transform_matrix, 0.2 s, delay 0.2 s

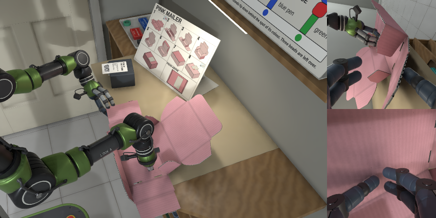R 509 -24 24, 19 47 -86, 4 87 49, 5, tips 0 -12 145, 12 10 147, -12 10 147. L 432 211 83, 32 -91 -27, -10 25 -96, 57, tips 0 38 146, 12 -36 147, -12 -36 147. Base. Camera 293 -685 961, 27 66 -70, 93 -38 1
right matrix: -0.980 0.044 0.194 0.509 0.132 0.873 0.470 -0.024 -0.149 0.487 -0.861 0.024; gripper: 0.005; thumb: 0.000 -0.012 0.145; index: 0.012 0.010 0.147; middle: -0.012 0.010 0.147
left matrix: -0.943 -0.100 0.317 0.432 -0.333 0.250 -0.909 0.211 0.011 -0.963 -0.269 0.083; gripper: 0.057; thumb: 0.000 0.038 0.146; index: 0.012 -0.036 0.147; middle: -0.012 -0.036 0.147
base: 0.000 0.000 0.000

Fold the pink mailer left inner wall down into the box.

right matrix: -0.982 0.050 0.183 0.505 0.131 0.875 0.466 -0.025 -0.137 0.481 -0.866 0.011; gripper: 0.036; thumb: 0.000 -0.042 0.151; index: 0.012 0.011 0.147; middle: -0.012 0.011 0.147
left matrix: -0.988 0.034 0.153 0.468 -0.157 -0.235 -0.959 0.156 0.003 -0.971 0.238 0.131; gripper: 0.056; thumb: 0.000 0.037 0.145
